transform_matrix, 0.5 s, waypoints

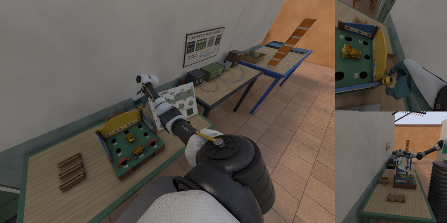R 608 -348 216, 0 -1 -100, 66 75 -1, 18, tips 11 23 125, 22 68 126, 7 45 69, -10 42 61, -22 41 56. Base. Head -46 46. Camera 50 -63 784, 48 -50 -72, -72 -70 0
matrix: -0.747 0.664 0.000 0.608 0.664 0.747 -0.008 -0.348 -0.005 -0.006 -1.000 0.216; gripper: 0.018; thumb: 0.011 0.023 0.125; index: 0.022 0.068 0.126; middle: 0.007 0.045 0.069; ring: -0.010 0.042 0.061; little: -0.022 0.041 0.056
base: 0.000 0.000 0.000
head: -0.800 0.801

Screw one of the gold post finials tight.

matrix: -0.747 0.664 0.000 0.609 0.664 0.747 -0.008 -0.348 -0.005 -0.006 -1.000 0.216; gripper: 0.000; thumb: 0.008 0.042 0.124; index: 0.026 0.049 0.123; middle: 0.007 0.045 0.068; ring: -0.010 0.042 0.062; little: -0.021 0.041 0.055
